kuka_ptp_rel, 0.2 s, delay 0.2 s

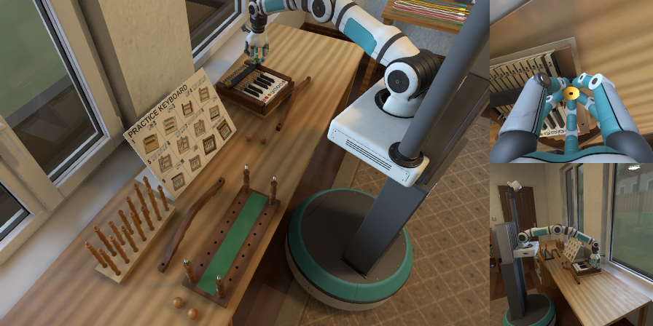R joints 10 73 46 0 61 139, 774 -124 96, 0 0 -100, -86 -51 0, 20, tips 0 -19 145, 17 -6 146, 5 17 145, -10 15 145, -18 -5 145. Torso joints 672. Base. Camera -159 909 1017, 44 -45 -77, -71 -70 0

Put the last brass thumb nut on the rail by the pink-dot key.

PTP_REL {A1 -0.01, A2 -0.14, A3 0.21, A4 -0.04, A5 0.09, A6 -1.44}
GRIP(21.4)
SET_thumb({thumb_x 0.0, thumb_y -5.0, thumb_z 2.0})
SET_index({index_x 7.0, index_y -2.0, index_z 3.1})
SET_middle({middle_x 1.8, middle_y 6.2, middle_z 2.5})
SET_ring({ring_x -5.2, ring_y 5.1, ring_z 3.2})
SET_little({little_x -7.1, little_y -2.0, little_z 3.1})
